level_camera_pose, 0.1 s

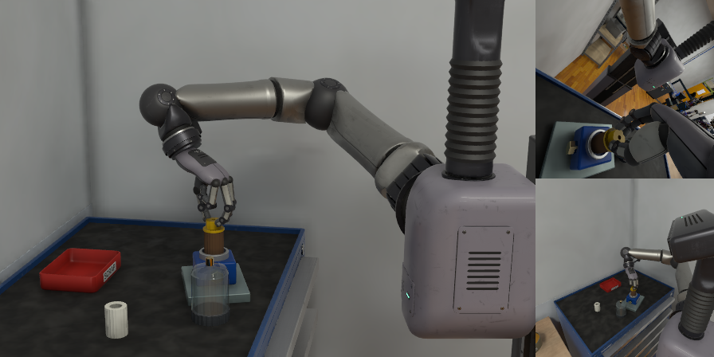R -87 408 1304, -1 100 0, 83 1 -55, 16, tips 14 26 104, 20 54 105, 4 55 105, -8 36 47. Base. Camera 532, 0 25 97, 100 0 0
R478602576499600500583501445016t500500500i500500500m500500500r500500500 B500500500

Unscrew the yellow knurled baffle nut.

R478601576500600500592500461001t501527488i498488496m500486494r500499501
